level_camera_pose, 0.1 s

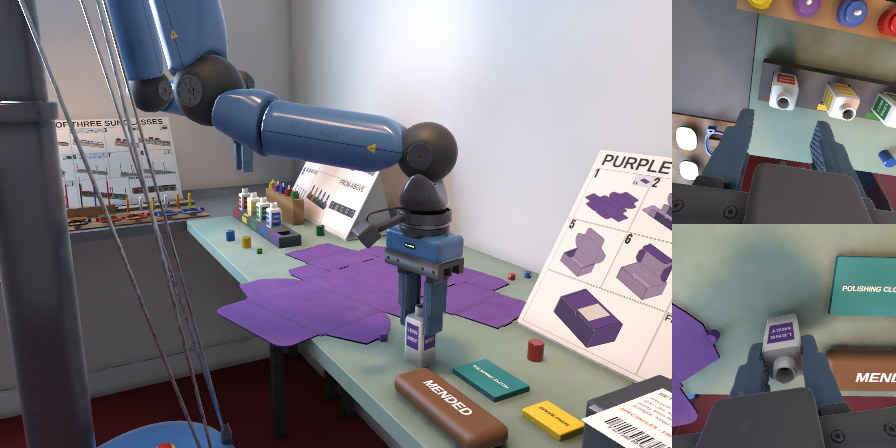R 112 305 694, 0 100 0, 62 0 -78, 31. L -258 219 1554, 0 100 0, 45 0 -89, 52. Base. Camera 366, 0 24 97, 100 1 0
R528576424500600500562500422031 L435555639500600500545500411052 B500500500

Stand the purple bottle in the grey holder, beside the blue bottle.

R528576423500600500562500422000
